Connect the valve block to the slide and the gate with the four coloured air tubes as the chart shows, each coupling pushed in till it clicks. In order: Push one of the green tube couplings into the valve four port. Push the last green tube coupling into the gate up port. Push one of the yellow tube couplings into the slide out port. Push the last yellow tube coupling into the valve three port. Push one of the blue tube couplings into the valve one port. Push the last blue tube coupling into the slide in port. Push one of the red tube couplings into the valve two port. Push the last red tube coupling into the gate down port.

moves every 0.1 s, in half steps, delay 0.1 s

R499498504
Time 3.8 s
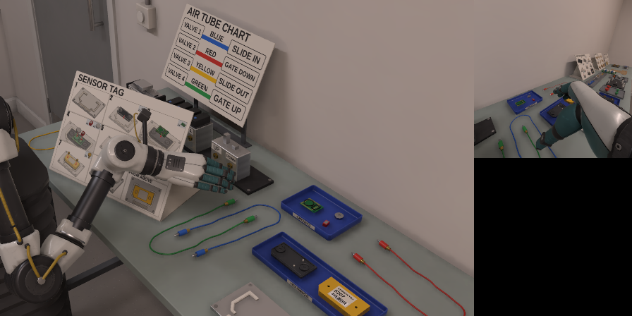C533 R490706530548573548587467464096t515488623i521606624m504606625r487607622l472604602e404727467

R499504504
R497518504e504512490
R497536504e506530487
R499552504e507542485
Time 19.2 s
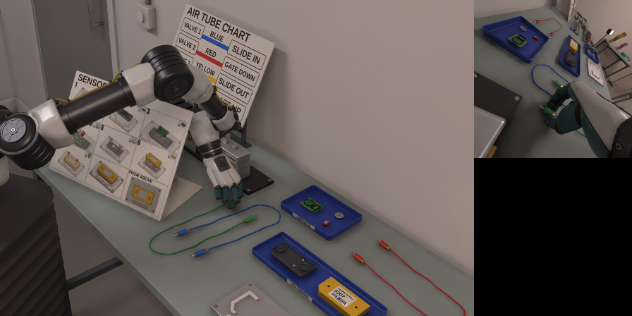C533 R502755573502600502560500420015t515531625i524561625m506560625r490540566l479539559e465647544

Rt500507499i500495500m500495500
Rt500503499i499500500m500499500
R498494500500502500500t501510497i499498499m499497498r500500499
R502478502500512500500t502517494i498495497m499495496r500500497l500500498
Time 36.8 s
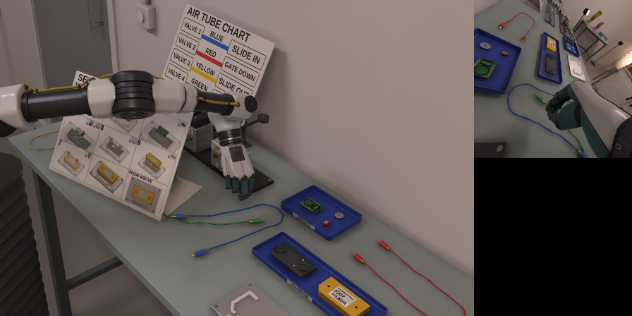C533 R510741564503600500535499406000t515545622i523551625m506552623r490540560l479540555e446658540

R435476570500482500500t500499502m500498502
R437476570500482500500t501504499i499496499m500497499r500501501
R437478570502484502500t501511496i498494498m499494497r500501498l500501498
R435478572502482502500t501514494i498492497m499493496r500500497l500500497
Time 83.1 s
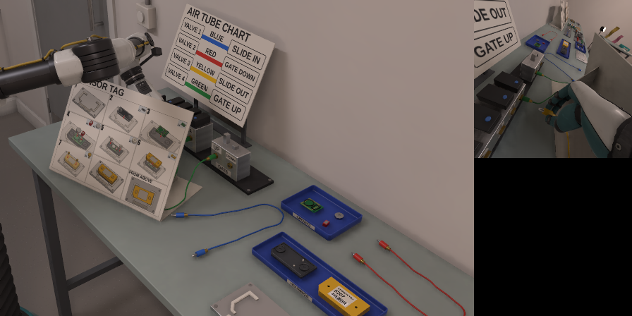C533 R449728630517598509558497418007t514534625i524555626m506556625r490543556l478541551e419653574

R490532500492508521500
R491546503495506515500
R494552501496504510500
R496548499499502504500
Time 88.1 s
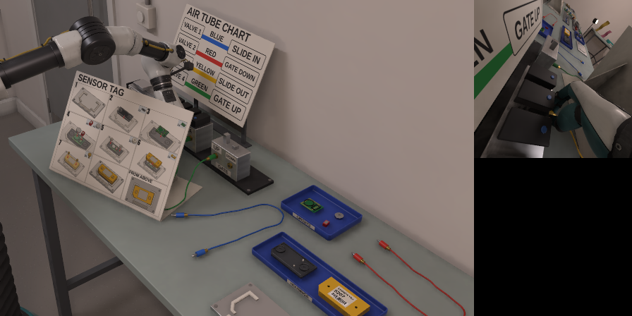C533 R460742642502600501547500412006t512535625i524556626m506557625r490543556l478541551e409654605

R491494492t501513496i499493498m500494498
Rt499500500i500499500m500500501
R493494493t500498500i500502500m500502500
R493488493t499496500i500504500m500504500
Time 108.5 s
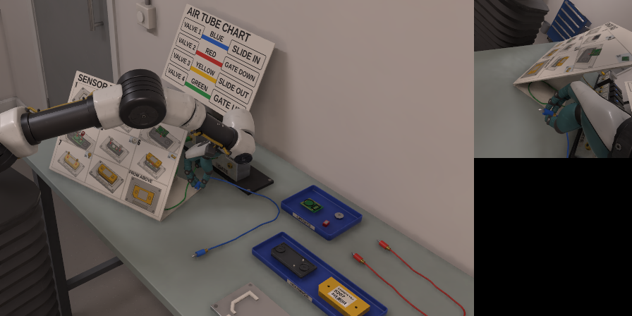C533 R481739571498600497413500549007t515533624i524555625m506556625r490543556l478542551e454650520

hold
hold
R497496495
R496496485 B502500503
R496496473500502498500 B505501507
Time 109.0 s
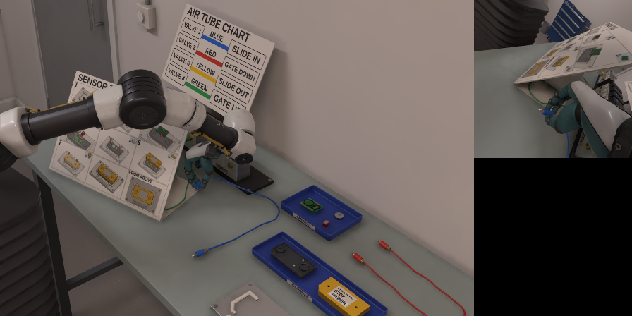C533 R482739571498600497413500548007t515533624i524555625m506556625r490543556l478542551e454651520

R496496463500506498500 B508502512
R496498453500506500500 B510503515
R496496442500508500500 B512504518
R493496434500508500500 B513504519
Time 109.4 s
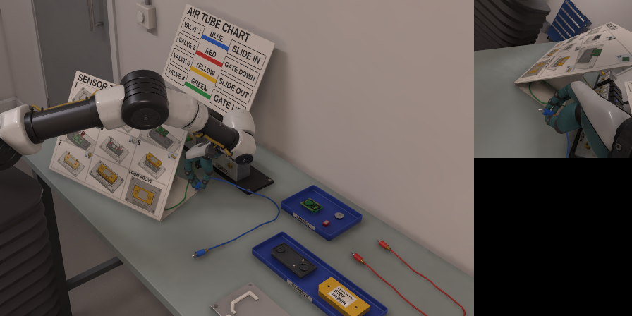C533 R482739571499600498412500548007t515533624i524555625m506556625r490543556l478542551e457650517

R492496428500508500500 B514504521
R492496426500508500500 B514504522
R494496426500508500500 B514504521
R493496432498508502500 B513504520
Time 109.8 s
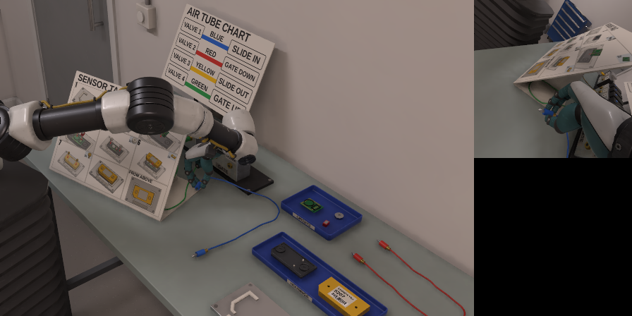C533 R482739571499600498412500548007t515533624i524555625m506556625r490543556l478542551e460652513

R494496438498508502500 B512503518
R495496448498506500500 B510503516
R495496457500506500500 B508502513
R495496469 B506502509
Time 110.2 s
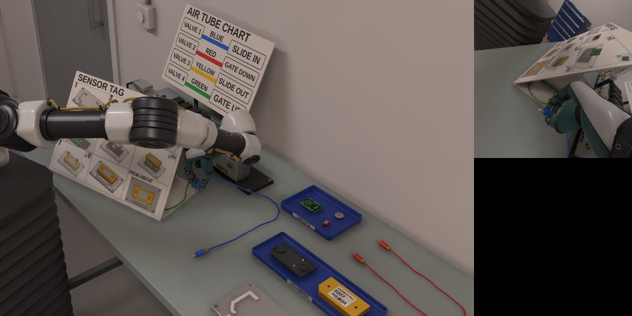C533 R482739571499600498412500548007t515533624i524555625m506556625r490543556l478542551e462659508

R495496481 B504501505
hold
hold
Rt502518494i497488495
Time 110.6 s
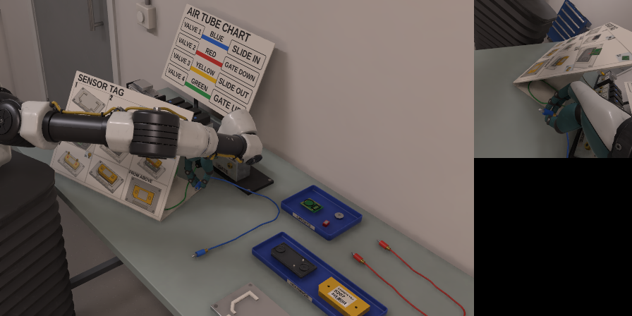C533 R482739572498600498412500548007t515533624i524555625m506556625r490543556l478542551e462663506

hold
hold
R499494504500486500500
R501494506500474500500
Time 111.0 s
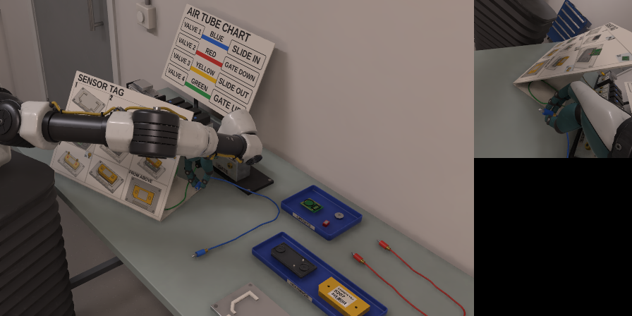C533 R482739571498600498412499547007t515533624i524555625m506556625r490543556l478542551e462661508

R502492511500464500500
R502494511500462500500
R504492511500460500500
R502492511500460500500
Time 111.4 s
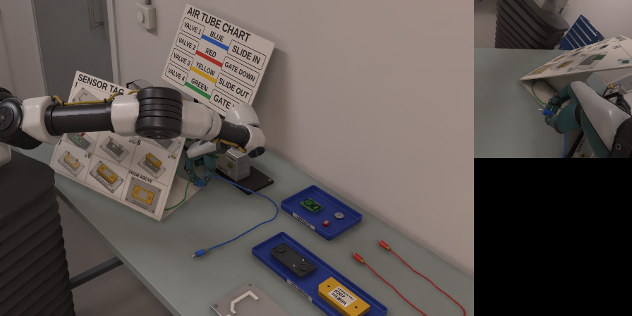C533 R483738573499600498404499527007t515533624i524555625m506556625r490543556l478542551e463656518

R502492511500460498500
R503492509500460498500
R503492509500460500500
R505492509500460500500
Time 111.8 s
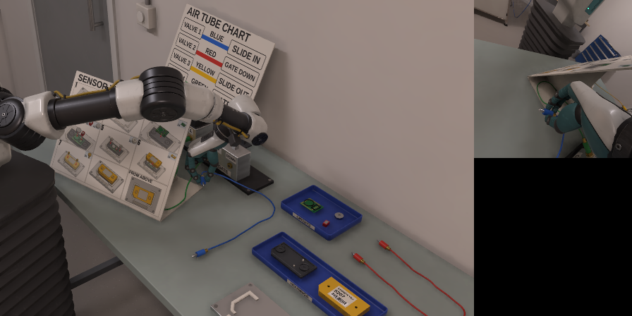C533 R484738575500600498400500499007t515533624i524555625m506556625r490543556l478542551e464652530

R505492509500460500500
R505492509500460498500
R502492511500460500500
R502492511500460500500
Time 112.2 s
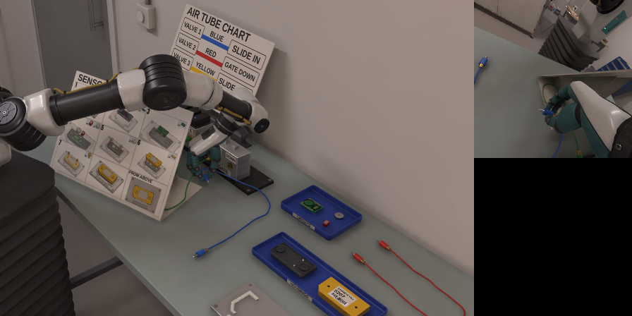C533 R485737577500600498405500470007t515533624i524555625m506556625r490543556l478542551e462650540

R503494509498460500500
R503494509500462498500
R503492509500464498500
R501492506500470500500
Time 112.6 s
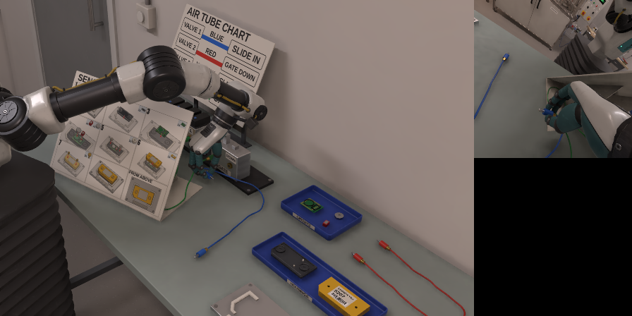C533 R487736580501600498419500442007t515533624i524555625m506556625r490543556l478542551e460648549

R500494502500482500500
R498496500
hold
hold
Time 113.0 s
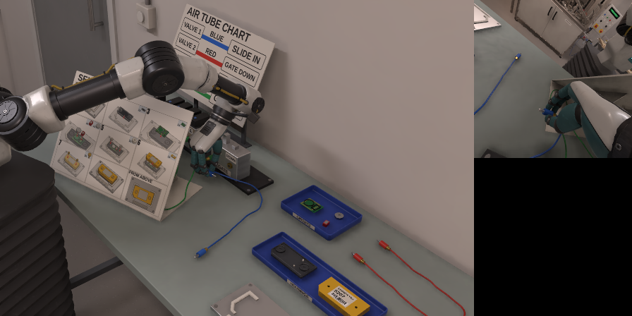C533 R487736581501600498426500433007t515533624i524555625m506556625r490543556l478542551e460647551

hold
hold
R496498501
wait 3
R499496496
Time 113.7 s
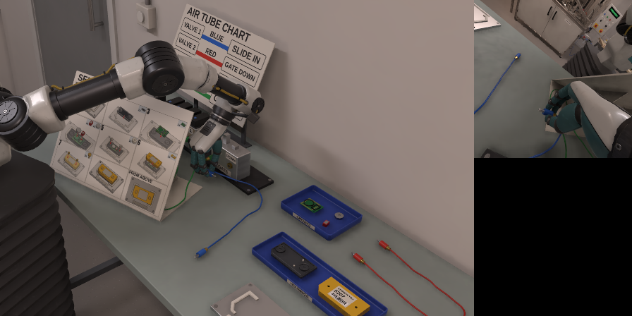C533 R487736581501600498425500433007t515533624i524555625m506556625r490543556l478542551e460647551

R502496490 B501502502
R505496481500502500500 B502504505
R506496475 B502506507
R510496467500504500500 B503508509
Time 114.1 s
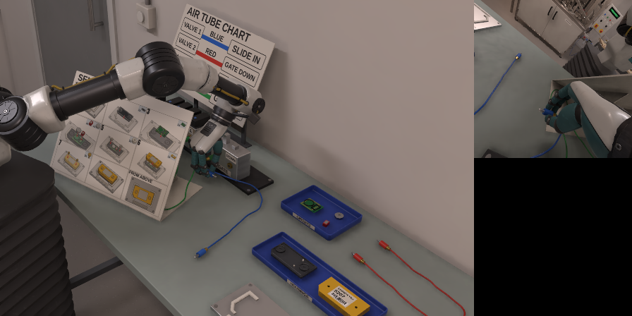C533 R487736580501600498425500433007t515533624i524555625m506556625r490543556l478542551e460647551

R513494460500506500500 B504510511
R516494454 B505511512
R519496448498506498500 B505512514
R522498441498506500500i497487495m499493497 B505513515
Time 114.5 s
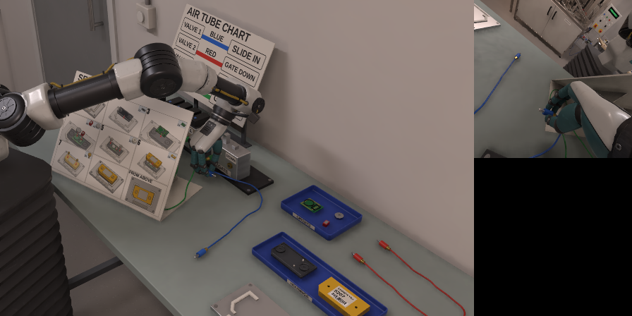C533 R487736581501600498425500433007t515533624i524555625m506556625r490543556l478542551e459648551

R523496439500506500500 B506514516
R523496437500506500500 B506515517
R523496437500508500500 B506515517
R523496435498508500500 B506515517
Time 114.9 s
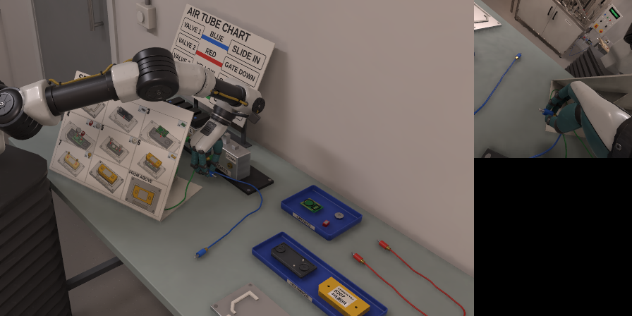C533 R487736581501600498426500433007t515533624i523555626m506556625r490543556l478542551e457651551

R523496435498508498500 B506514517
R523496439498506498500 B506514516
R520496445500506500500 B505513515
R517496448500506500500 B505512514
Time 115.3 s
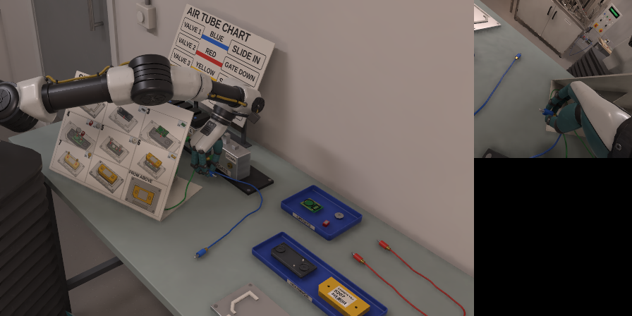C533 R487736581501600498425500433007t515533624i523555626m506556625r490543556l478542551e453656551

R514496454 B504510512
R513498460498504500500 B504509510
R510496467498504500500 B503508509
R506496475 B502506507
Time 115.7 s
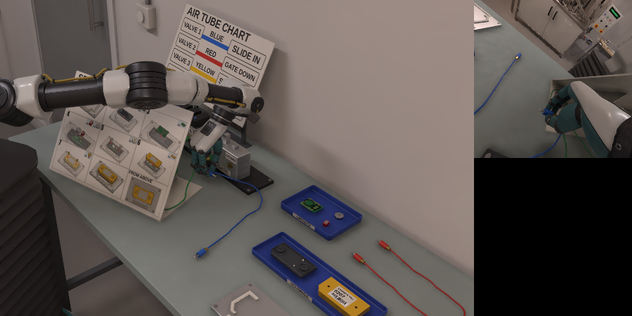C533 R487736581501600498426500433007t515533624i523555626m506556625r490543556l478542551e452659552

R503496484 B501503504
hold
hold
hold
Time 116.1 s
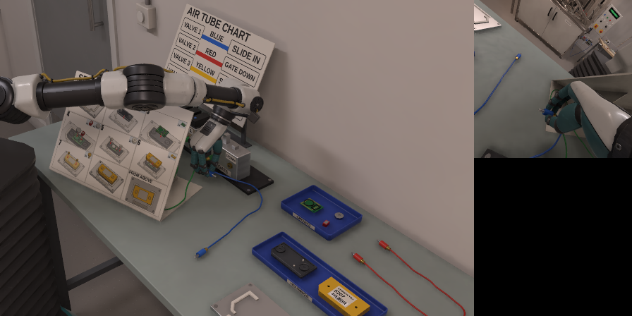C533 R487736580501600498426499433007t515533624i523555626m506556625r490543556l478542551e451660552

hold
hold
R496494501500488500500
R499494506500476500500
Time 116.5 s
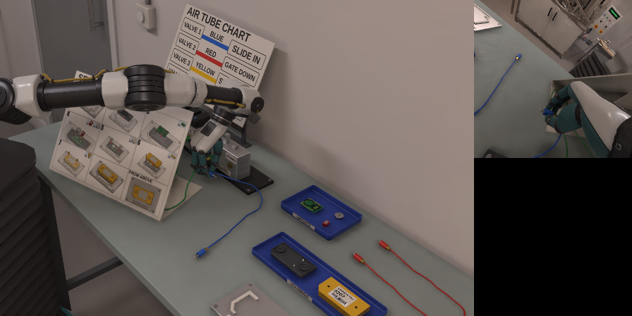C533 R487736580501600498426499433007t515533624i523555626m506556625r490543556l478542551e451660552

R501492508500466500500
R498492510500464500500
R498492510500462498500
R498492510500462500500
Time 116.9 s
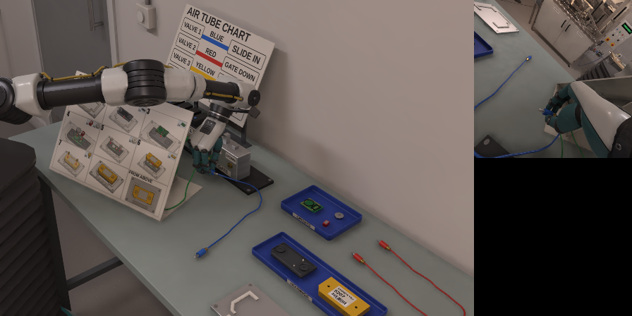C533 R488735582502600498441499419007t515533624i523555626m506556625r490543556l478542551e450657554

R500492510500464500500
R500492510500462500500
R500492510500462500500
R500492510500462500500
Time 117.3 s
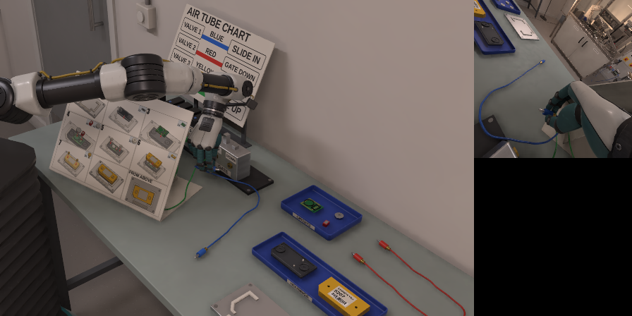C533 R489735584502600499465499406007t515533624i523555626m506556625r490543556l478542551e450655555

R500492510500464498500
R498492510500464498500
R498492510500464500500
R500494510500462500500
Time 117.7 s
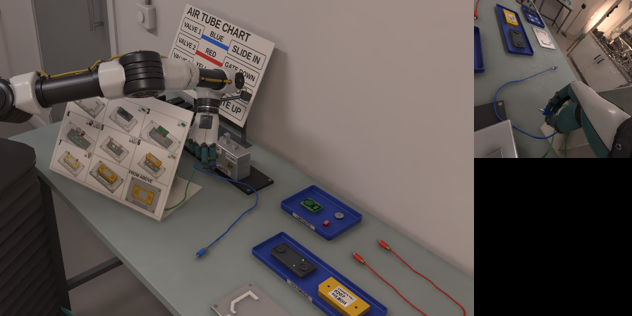C533 R489734587503600499491500400007t515533624i523555626m506556625r490543556l478542551e449653554

R500494510500462500500
R498492512500464500500
R486492524500464500500
R473492540500466500500
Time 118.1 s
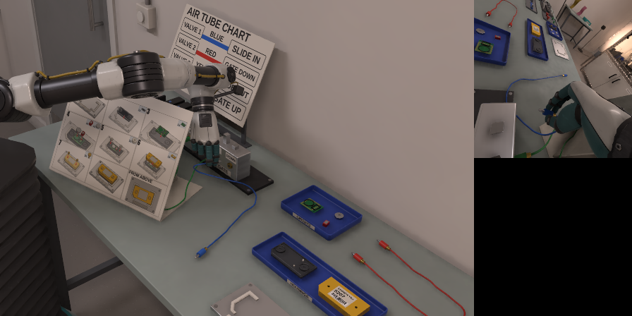C533 R489733590503600500521500402007t515533624i523555626m506556625r490543556l478542551e449651552

R455492559500476500500t501518495i498487494
R441494575
R431496582502496500500
R431498582
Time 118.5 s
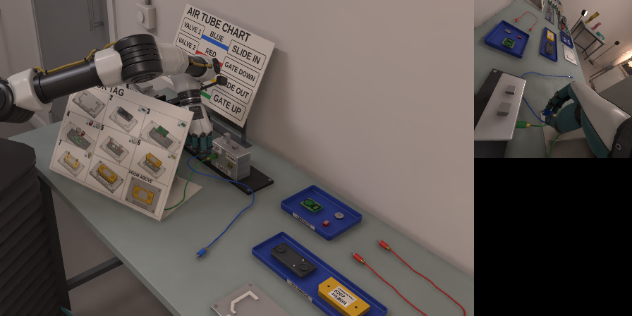C533 R481732600503600500535499406007t514532625i524553625m506556625r490543556l478542551e446644562

R430498579502500500500t504520494i497490496
R432496576
R438496568
R448496558
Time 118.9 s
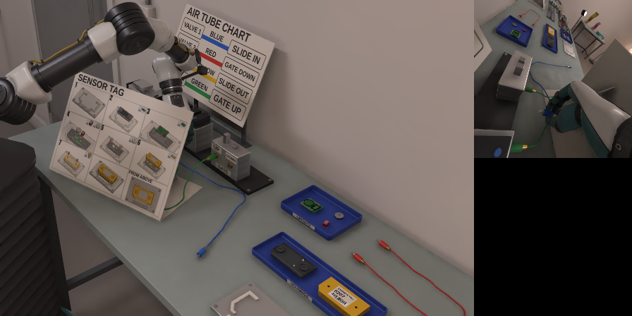C533 R467733617503600500535499407007t514532625i523554625m506556625r490543556l478542551e438635582

R468496535
hold
hold
hold
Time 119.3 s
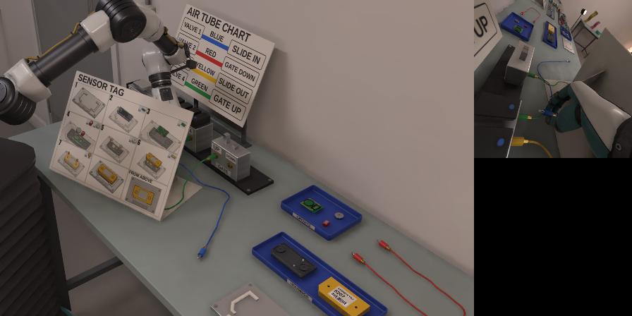C533 R460733625503600501535500406007t514532625i523554625m506556625r490543556l478542551e433633591

hold
hold
hold
R498494500
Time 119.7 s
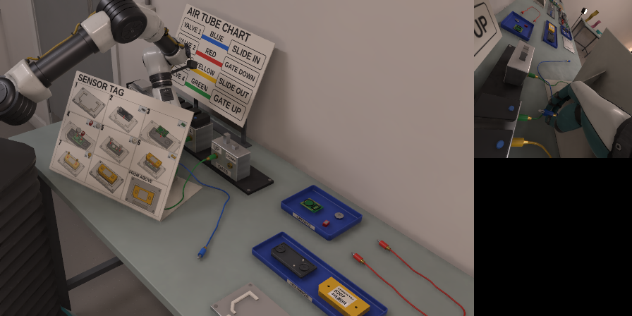C533 R460733625503600501535500406007t514532625i523554625m506556625r490543556l478542551e433633591

hold
hold
R498496500
hold
hold
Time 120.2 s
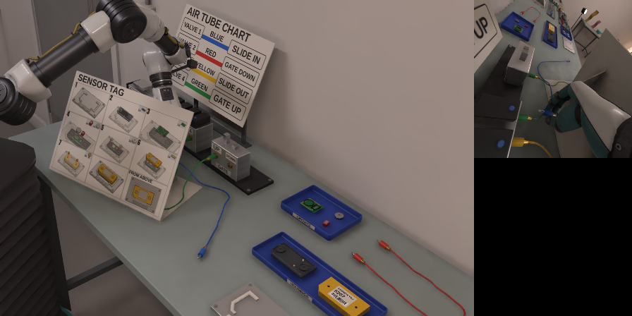C533 R461732625503600501535500406007t514532625i523554625m506556625r490543556l478542551e433633591

R498496498
R501496494 B500502501
R506496489500502500500 B501504503
R509496485 B501505504
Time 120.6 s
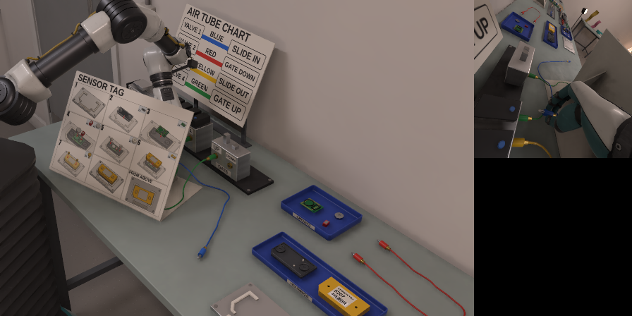C533 R461732625502600501535500406007t514532625i523554625m506556625r490543556l478542551e433633591

R513496482 B502507505
R518496477500502500500 B502509506
R521496473500504500500 B502510507
R524496468500504498500 B502511509
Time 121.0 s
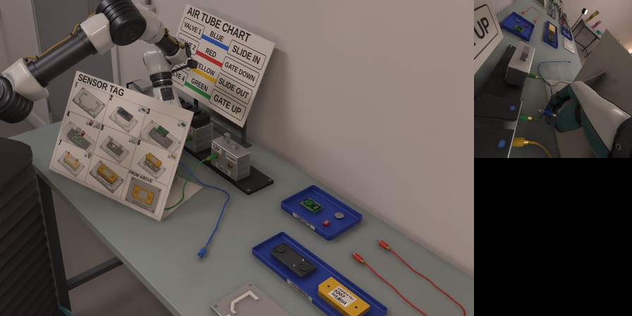C533 R461732625502600501535500406007t514532625i523554625m506556625r490543556l478542551e432634590

R526496464500504498500 B503512510
R531496463500504500500 B503514510
R533498463498504500500 B503515510
R533496459498506500500 B503516511
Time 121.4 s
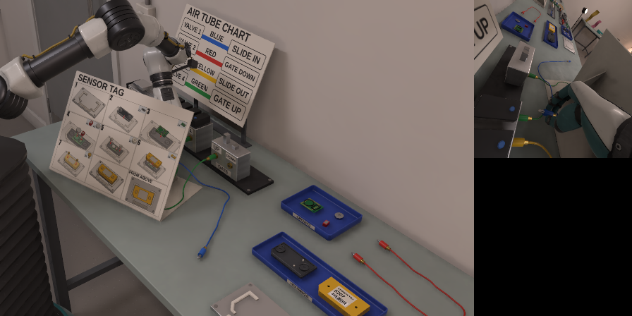C533 R461732625502600501535500406007t514533625i523554625m506556625r490543556l478542551e432636588

R534496457500506498500 B504516512
R536496455500504498500 B504516512
R538498456500504500500 B503516512
R536496455500506500500 B503516512
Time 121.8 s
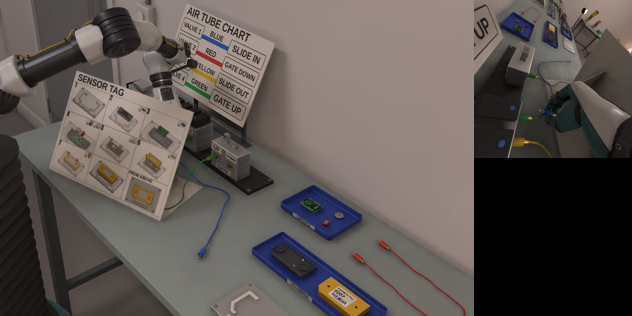C533 R461732625503600501535500406007t514533625i523554625m506556625r490543556l478542551e430641586

R534496457500506500500 B503516512
R533496461t504520493m500494497 B503515511
R531496463498504498500 B503515510
R529496462 B503514510
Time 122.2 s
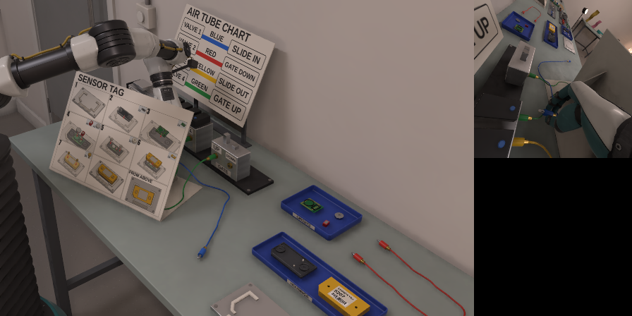C533 R461732625502600501536501407007t514533625i523554625m506556625r490543556l478542551e428647583

R526498466500504500500 B503512509
R523496470500504500500 B503511508
R523498471 B502510507
R516496478498502498500 B501508506
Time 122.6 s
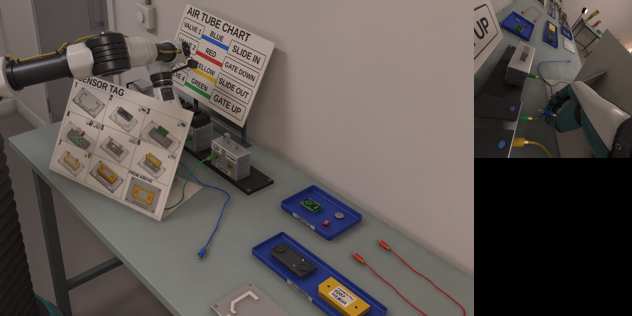C533 R461732625502600501535500406007t514533625i523554625m506556625r490543556l478542551e425653580

R513496482500502500500 B501507505
R511496486500502500500 B501505504
R504498489 B501503502
R501496494
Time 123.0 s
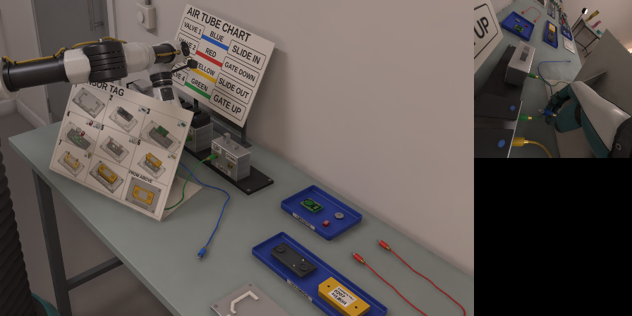C533 R461732625502600501535500406007t514533625i523554625m506556625r490543556l478542551e423658579

hold
hold
hold
hold
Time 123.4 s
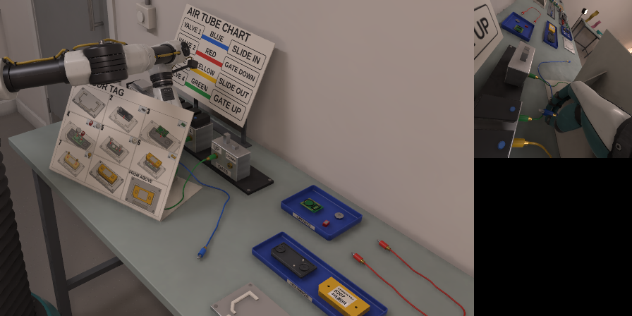C533 R461732625502600501535500406007t514533625i523554625m506556625r490543556l478542551e423658579

R467496517
R437496536
R422494556500498500500
R420494567500496500500
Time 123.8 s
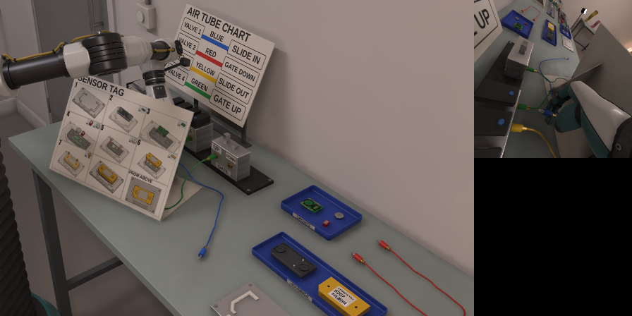C533 R453732629503600501535500406007t514533625i523554625m506556625r490543556l478542551e422653583

R417494571500492502500
R416496565500488502500
R431510547502486502500
R450528530502488502500
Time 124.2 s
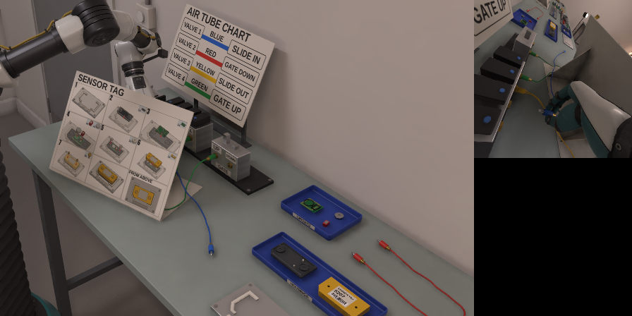C533 R437732643503600500541499409007t514533625i523554625m506556625r490543556l478542551e414640601

R474546512502492502500
R489552502
R498534500
hold
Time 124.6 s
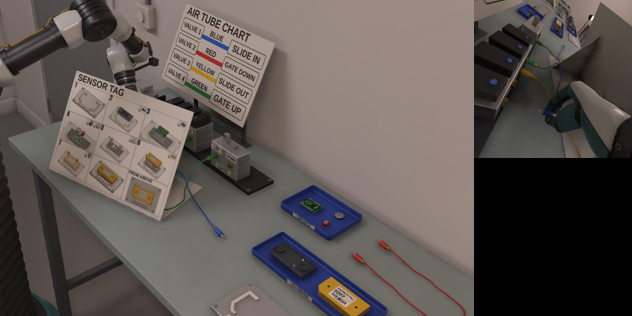C533 R432743645502600500546499411007t514533625i523554625m506556625r490543556l478542551e411641611

hold
hold
hold
hold
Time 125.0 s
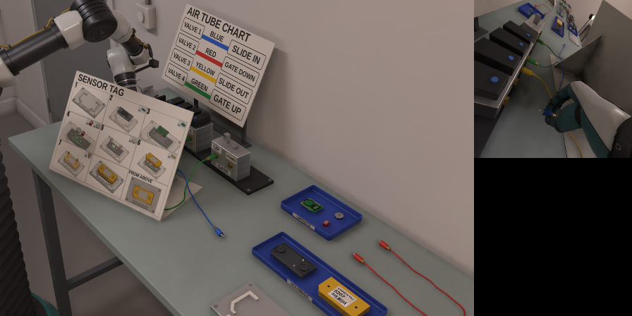C533 R432743646502600500546500411007t514533625i523554625m506556625r490543556l478542551e411641611

hold
hold
Rm500495498
R498498498
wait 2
R496496497
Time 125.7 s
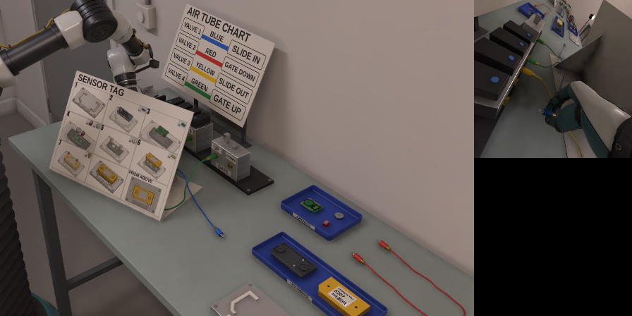C533 R432743645502600500546500411007t514533625i523554625m506556625r490543556l478542551e411641611

hold
hold
R516494515
R531494530500498500500
R540496537
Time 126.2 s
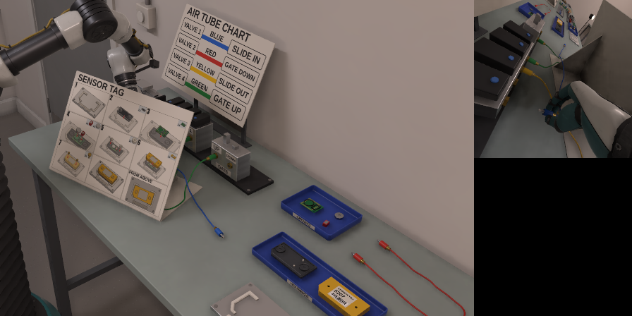C533 R433743646502600501546500411007t514533625i523554625m506556625r490543556l478542551e411641612

R539496535500496500500
R531494530
R523494520
R514496513
